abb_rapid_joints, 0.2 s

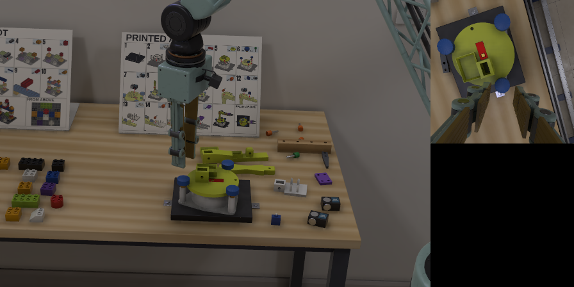R joints 29 29 109 0 42 -4, 642 -341 961, 0 0 -100, 43 91 0, 40. Torso joints 42. Base. Camera 580 1164 1813, -1 -88 -48, -100 -1 4
MoveAbsJ [29.1,28.6,109.4,-0.3,41.7,-3.7], vmax, fine, tool0;
g_MoveTo 40.1;
Set_torso [41.9];
Set_base [0.0,0.0,0.0];

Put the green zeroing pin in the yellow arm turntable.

Set_base [-18.0,0.0,0.0];
